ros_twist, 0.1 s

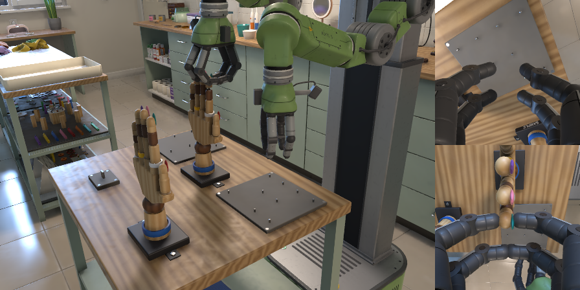R 561 74 1041, 3 -4 -100, -100 -2 -3, 11, tips 19 -14 130, 18 13 131, -18 6 127, -18 -5 127. L 502 223 919, 0 -1 -100, 49 87 -1, 26, tips 18 21 147, 18 -21 147, -18 -20 146, -18 20 147. Base. Camera 1010 800 1269, -48 -78 -40, -84 54 -5

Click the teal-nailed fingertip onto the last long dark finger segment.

right_twist: {linear: {x: -0.002, y: -0.004, z: -0.028}, angular: {x: 0.00, y: 0.00, z: 0.00}}
right_gripper: {position: 0.000}
right_thumb: {thumb_x: 0.000, thumb_y: 0.000, thumb_z: 0.000}
right_index: {index_x: 0.000, index_y: 0.000, index_z: 0.000}
right_middle: {middle_x: 0.000, middle_y: 0.000, middle_z: 0.000}
right_ring: {ring_x: 0.000, ring_y: 0.000, ring_z: 0.000}
left_twist: {linear: {x: -0.004, y: -0.002, z: 0.003}, angular: {x: 0.00, y: 0.00, z: 0.00}}
left_gripper: {position: 0.026}
left_thumb: {thumb_x: 0.000, thumb_y: 0.000, thumb_z: 0.000}
left_index: {index_x: 0.000, index_y: 0.000, index_z: 0.000}
left_middle: {middle_x: 0.000, middle_y: 0.000, middle_z: 0.000}
left_ring: {ring_x: 0.000, ring_y: 0.000, ring_z: 0.000}
cmd_vel: {linear: {x: 0.000, y: 0.000}, angular: {z: 0.00}}
